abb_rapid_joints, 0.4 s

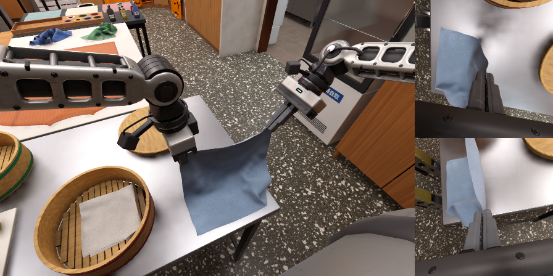R joints 88 80 -107 91 -48 70 -95, 389 -345 948, -1 65 -76, 100 2 0, 2. L joints 98 -1 -108 88 99 -67 -3, 385 -91 949, 0 -9 -100, 100 2 0, 2. Torso joints 452. Base. Head -24 48. Camera 112 -32 1323, 61 -27 -74, -41 -91 0
T_ROB_R: MoveAbsJ [88.4,80.1,-106.7,90.9,-47.8,70.1,-95.0], vmax, fine, tool0;
T_ROB_R: g_MoveTo 1.7;
T_ROB_L: MoveAbsJ [97.9,-0.5,-107.9,88.0,99.2,-67.4,-2.9], vmax, fine, tool0;
T_ROB_L: g_MoveTo 1.8;
Set_torso [451.6];
Set_base [0.0,0.0,0.0];
Set_head [-24.0,48.1];

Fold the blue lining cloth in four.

T_ROB_R: MoveAbsJ [89.0,73.5,-112.5,83.2,-43.5,67.3,-100.0], vmax, fine, tool0;
T_ROB_R: g_MoveTo 0.0;
T_ROB_L: MoveAbsJ [95.2,-1.9,-110.5,81.3,99.4,-65.4,-8.1], vmax, fine, tool0;
T_ROB_L: g_MoveTo 0.0;
Set_base [-0.3,0.0,0.0];
